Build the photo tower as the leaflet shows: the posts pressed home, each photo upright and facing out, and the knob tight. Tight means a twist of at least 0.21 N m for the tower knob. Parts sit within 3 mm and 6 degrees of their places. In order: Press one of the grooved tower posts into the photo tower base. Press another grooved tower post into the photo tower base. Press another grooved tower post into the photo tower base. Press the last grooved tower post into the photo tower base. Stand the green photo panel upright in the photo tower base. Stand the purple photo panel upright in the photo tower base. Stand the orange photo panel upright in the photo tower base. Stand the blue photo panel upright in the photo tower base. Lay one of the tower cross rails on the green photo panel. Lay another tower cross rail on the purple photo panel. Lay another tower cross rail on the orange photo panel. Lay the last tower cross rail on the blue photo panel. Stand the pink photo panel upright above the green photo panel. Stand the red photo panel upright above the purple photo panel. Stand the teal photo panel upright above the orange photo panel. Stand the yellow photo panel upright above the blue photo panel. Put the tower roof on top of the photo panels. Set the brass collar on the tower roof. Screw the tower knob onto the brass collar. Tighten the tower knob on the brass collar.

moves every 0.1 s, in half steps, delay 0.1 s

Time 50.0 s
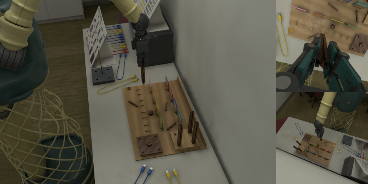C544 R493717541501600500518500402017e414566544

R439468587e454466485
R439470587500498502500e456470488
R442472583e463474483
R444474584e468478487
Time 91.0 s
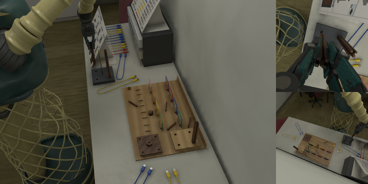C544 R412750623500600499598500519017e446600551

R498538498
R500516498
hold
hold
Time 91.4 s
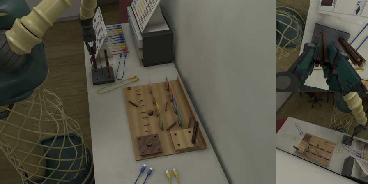C544 R412758622501600499598499519017e445605557

hold
hold
hold
R500500498
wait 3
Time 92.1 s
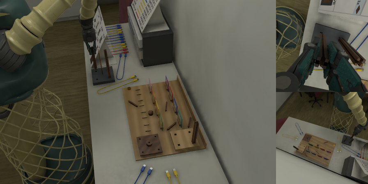C544 R413758622501600499598499519017e445605557

R496510499
R494518499
R496520499502498500500
R498516500
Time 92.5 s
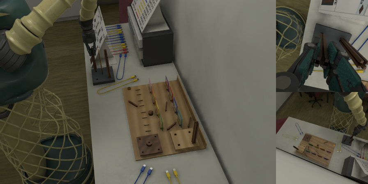C544 R412761622501600500598500520017e445606559

R498514500
R500512500
R500508502
Re506506499
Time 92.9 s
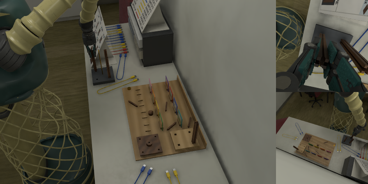C544 R412764622501600500598499520017e444608561

hold
hold
R502506500
R502512500
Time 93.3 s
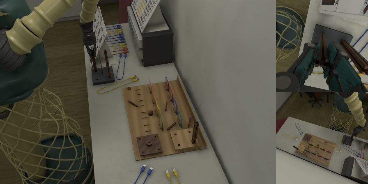C544 R412764622500600500598500520017e445608561

R500514500e508516502
R500514500e515524497
R500514500e518526494
R500516500e518526494
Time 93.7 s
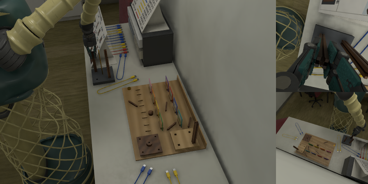C544 R412767622500600500598500520017e447611561

Re513522499
hold
hold
hold
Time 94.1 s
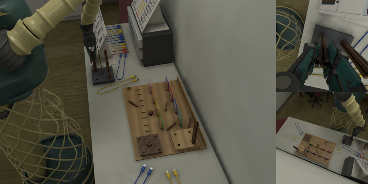C544 R412767622501600500598499520017e450614559

R502512500
R502506502
R502502502
R502498502
R502496502
hold
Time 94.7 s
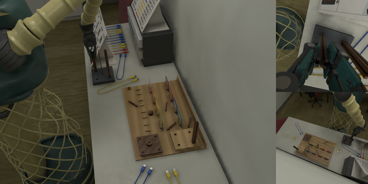C544 R412767622500600500598500520017e449613559

hold
R502496502500500500515
hold
hold
hold
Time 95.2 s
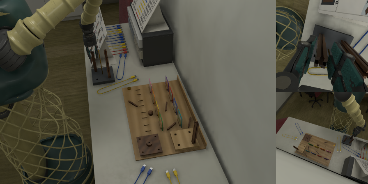C544 R412766622500600500598500520032e450613559

R498494500
R498482502
R500458500e499476477
R500430498e501460459
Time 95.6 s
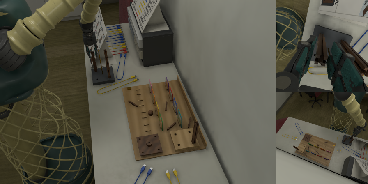C544 R412763623500600500598500520032e449612558

R500410498e499450449
R500400500e498448444
R502406498498500500513e498454444
R508420494e500464447
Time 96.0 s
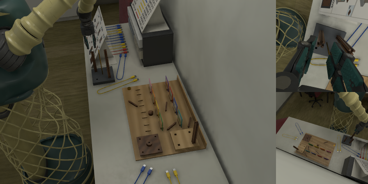C544 R412743622501600500598499520032e449601547

R518436484e507472442
R531448470
R546464451
R558482433e522490413
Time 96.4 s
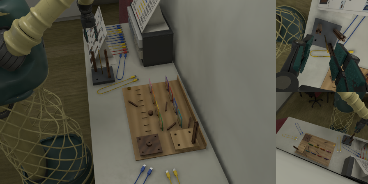C544 R419729616501600500598499520045e451593530

R566494425500502500500e528500406
R571500424
R571500422
R571500422e517508406
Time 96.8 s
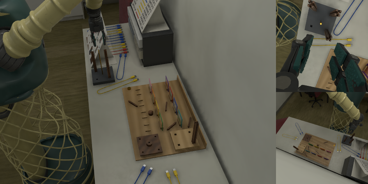C544 R434728599501600500598499519045e456593510

R573502422e518514404
R574504420e511514406
R574504420e507512407
R574502420e503514408
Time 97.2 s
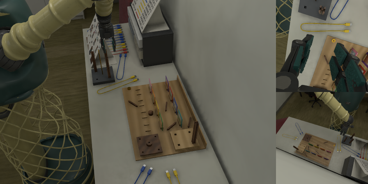C544 R451729582500600500598499519045e459596488

R573500422e500514410
R569502421e495516413
R569504421e492518416
R573502424498502500500e493522423
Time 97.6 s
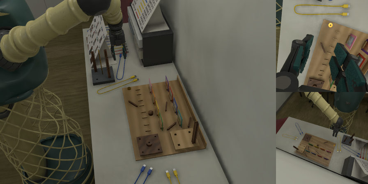C544 R465730566500600500598499520045e459599472

R574502427
R574504427
R576504427e489524432
R577504425e490528436
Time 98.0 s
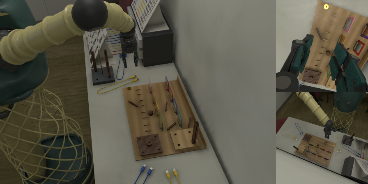C544 R481730550500600500598500519045e457604455

R577504421e488526438
R576500419e484524437
R574498420
R572498420
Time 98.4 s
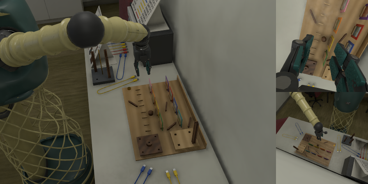C544 R500731530500600500598500519045e454611438

R573500422e486526452
R575500425500502500500
R575504423
R571506422
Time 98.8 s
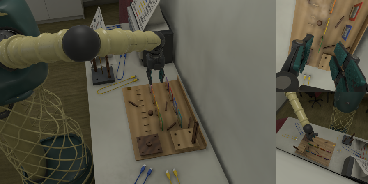C544 R517731513500600501598500518045e451617429

R569506423e496528474
R571504422e497528477
R575504423e502526484
R577504423e505528489
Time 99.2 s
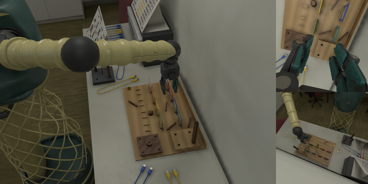C544 R533732496499600501598500518045e451623424

R575504425
R572502426
R568502427
R568504427e512528503
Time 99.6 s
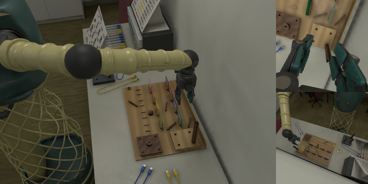C544 R547733481499600500598501518045e452628423

R560516434e517534506
R547538447e519538508
R532552468
R519558488
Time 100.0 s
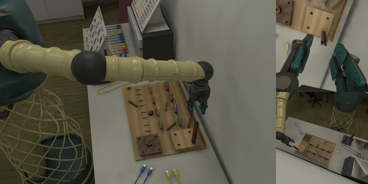C544 R560741467499600501598501518045e457637425

R508552500
R499540504
R496524501
R498508502
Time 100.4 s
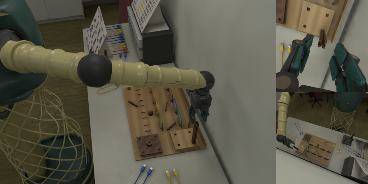C544 R561750466500600500598500518045e459640427

hold
hold
hold
hold
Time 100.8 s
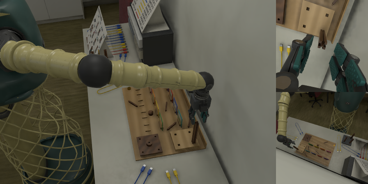C544 R561750466500600500598500518045e459641427

R498496502
hold
R499498504
hold
hold
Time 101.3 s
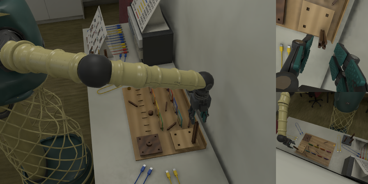C544 R561750467500600500598500518045e459641427

R498506502500504500500
R498516502500506500500
R499534504500506500500
R499550506500504500500
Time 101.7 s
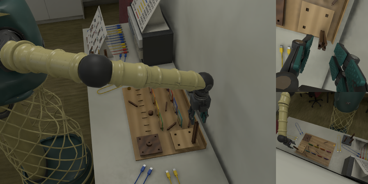C544 R561753467500600500599500515045e460642428

R497554505e512528509
R497544503e509528504
R498532502
R498520500
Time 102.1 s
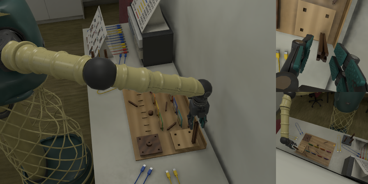C544 R561764467500600500599500514045e462648430

R498508502
hold
R500498502
hold
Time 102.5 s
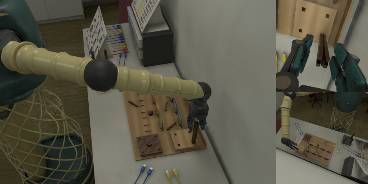C544 R561766467500600500599500514045e463648430

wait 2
R498498502500500500460
R498498502500500500460
R500498500498500500460
R500498500498500500471
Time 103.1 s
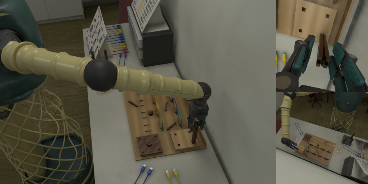C544 R561766467500600500599500514018e463648430

hold
hold
R498494502
R500488500
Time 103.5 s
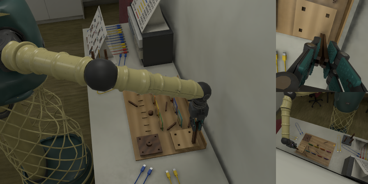C544 R561765467500600500599500514017e462648430

R500478500
R500466502
R499464504
R499472504
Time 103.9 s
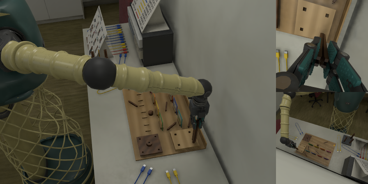C544 R561759467500600500599500514017e461645429

R499484504
R500494502
hold
hold
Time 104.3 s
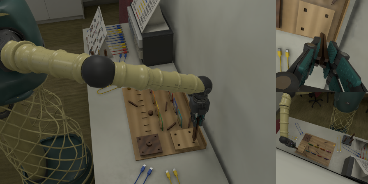C544 R561758467500600499599500514017e461644429

hold
R498484502
R496468501
R491450504e485478484
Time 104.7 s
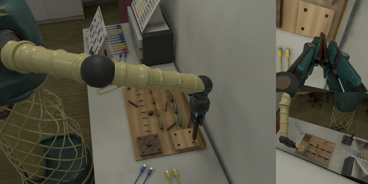C544 R561756467500600499599500514017e461643429

R483440512e482474481
R471444528
R457454544
R439470560
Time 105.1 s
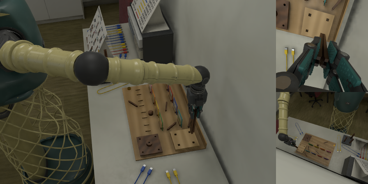C544 R555743473501600499599499514017e456635425

R426482573
R421488578502498502500e485472493
R420490580e489476495
R421490578e491474502
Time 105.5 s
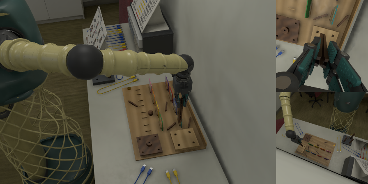C544 R538740489500600500599500515017e453627424

R419488578e492472506
R419488578500498502500e495472511
R419490576e498472516
R417490577e499470520
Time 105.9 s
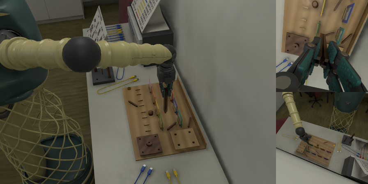C544 R520738505500600499599500515017e451621426

R414492579e502472525
R416492581e509476533
R418492582500498502500e512474538
R418490582e513472544
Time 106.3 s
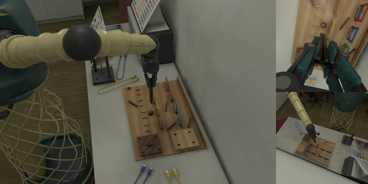C544 R502736522500600499599500516017e453614433

R418488580e510470545
R421488576502498500500e510472547
R423486575e509472551
R423488577e511470560
